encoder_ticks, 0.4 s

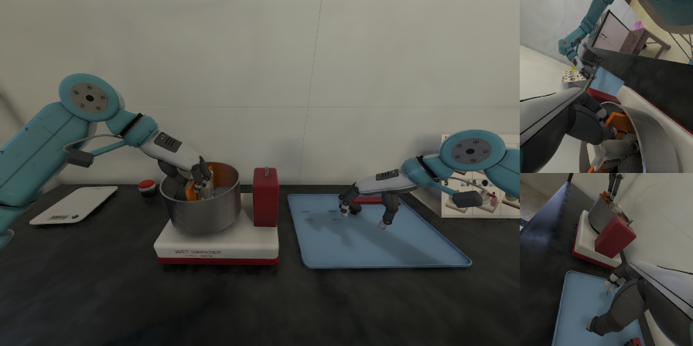R joints 93 64 -64 105 101 -72 -16, 511 -253 150, 0 0 -100, 54 84 0, 64, tips 15 7 125, 21 87 125, 4 86 125. L joints 92 40 -46 97 98 -90 -43, 530 157 227, 30 -1 -95, 6 100 1, 2, tips 15 -39 124, 20 -56 125, 5 -56 125. Torso joints 224. Base. Head 0 29. Camera 194 0 453, 87 0 -49, 0 -100 0
3103,2774,1315,3248,3198,1224,1864,64,15,7,125,21,87,125,4,86,125,3093,2505,1524,3151,3164,1025,1558,2,15,-39,124,20,-56,125,5,-56,125,224,0,0,2048,2049,2383

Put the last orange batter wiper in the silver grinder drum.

3103,2774,1315,3248,3198,1224,1864,64,15,6,125,21,87,125,4,87,125,3092,2509,1519,3154,3166,1031,1557,0,20,-65,112,20,-39,118,5,-48,121,224,0,0,2048,2049,2383
